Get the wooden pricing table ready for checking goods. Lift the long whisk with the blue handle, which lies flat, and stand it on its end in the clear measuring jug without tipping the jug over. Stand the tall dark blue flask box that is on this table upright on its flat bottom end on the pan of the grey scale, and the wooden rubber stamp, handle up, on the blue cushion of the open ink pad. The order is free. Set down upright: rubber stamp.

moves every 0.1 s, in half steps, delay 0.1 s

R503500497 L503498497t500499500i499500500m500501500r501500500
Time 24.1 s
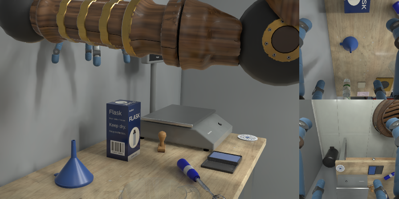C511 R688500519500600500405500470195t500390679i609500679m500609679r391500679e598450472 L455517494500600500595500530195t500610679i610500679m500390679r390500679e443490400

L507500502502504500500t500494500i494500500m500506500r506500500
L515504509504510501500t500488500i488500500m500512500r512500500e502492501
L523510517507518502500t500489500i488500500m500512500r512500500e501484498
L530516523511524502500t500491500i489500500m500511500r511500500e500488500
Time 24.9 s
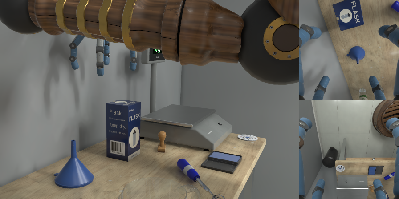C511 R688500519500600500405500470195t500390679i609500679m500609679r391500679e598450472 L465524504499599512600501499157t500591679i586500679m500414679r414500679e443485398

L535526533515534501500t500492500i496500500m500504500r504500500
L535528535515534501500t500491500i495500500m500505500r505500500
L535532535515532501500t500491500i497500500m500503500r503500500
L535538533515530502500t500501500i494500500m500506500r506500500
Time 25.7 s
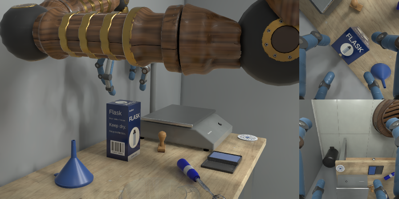C511 R688500519500600500405500470195t500390679i609500679m500609679r391500679e598450472 L477541518506596528590506458128t500577679i571500679m500429679r429500679e444501402

L504520501
L503506497
hold
hold
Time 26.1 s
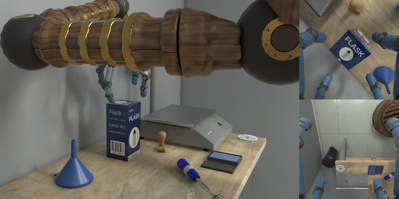C511 R688500519500600500405500470195t500390679i609500679m500609679r391500679e598450472 L478544519507596528590506457133t500577679i576500679m500424679r424500679e444503402

hold
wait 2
L503496497
L505494497
hold
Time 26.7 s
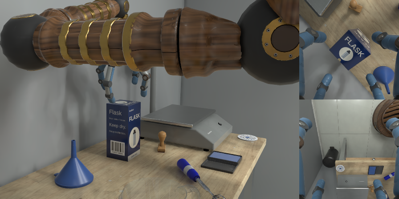C511 R688500519500600500405500470195t500390679i609500679m500609679r391500679e598450472 L478544518507596528590506457133t500577679i576500679m500424679r424500679e444503402

L504498499
hold
L502504500
L499522502500500502500
L497546505
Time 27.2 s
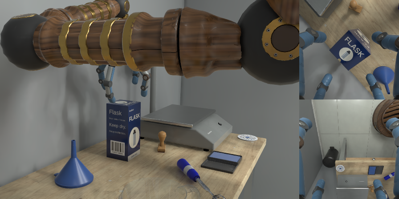C511 R688500519500600500405500470195t500390679i609500679m500609679r391500679e598450472 L478545519507596529590507457133t500577679i576500679m500424679r424500679e444504402

L496568507e503534503
L494576510
L498570511
L504556509
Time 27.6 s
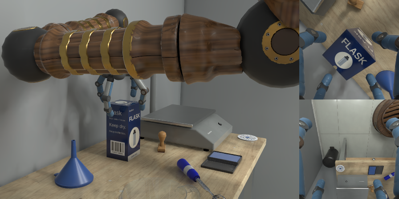C511 R688500519500600500405500470195t500390679i609500679m500609679r391500679e598450472 L476560521506596528590507457133t500577679i577500679m500424679r424500679e445513402

L507540504
L506526501
L506512499
hold
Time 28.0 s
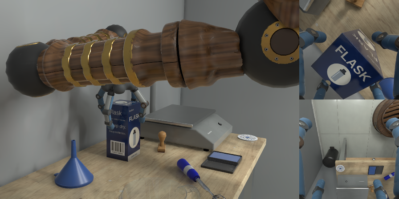C511 R688500519500600500405500470195t500390679i609500679m500609679r391500679e598450472 L477569522506596528590507457133t500577679i577500679m500424679r424500679e445517402

hold
Li499500500m500501500r501500500
Lt500496500i495500500m500505500r505500500
hold
Lt500496500i495500500m500505500r505500500
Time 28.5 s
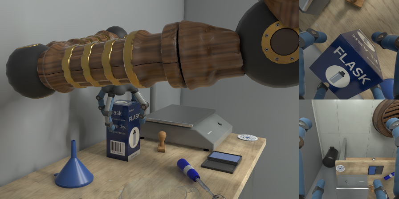C511 R688500519500600500405500470195t500390679i609500679m500609679r391500679e598450472 L477569522506596529590507457127t500574679i573500679m500427679r427500679e445517402

Lt500496500i495500500m500505500r505500500
Lt500496500i495500500m500505500r505500500
Lt500495500i495500500m500505500r505500500
Lt500495500i495500500m500505500r505500500
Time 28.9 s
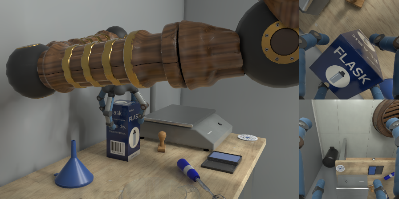C511 R688500519500600500405500470195t500390679i609500679m500609679r391500679e598450472 L477569522506596529590507457117t500569679i568500679m500432679r432500679e445517402

Lt500495500i495500500m500505500r505500500
Lt500495500i495500500m500505500r505500500
Lt500495500i495500500m500505500r505500500
Lt500495500i495500500m500505500r505500500
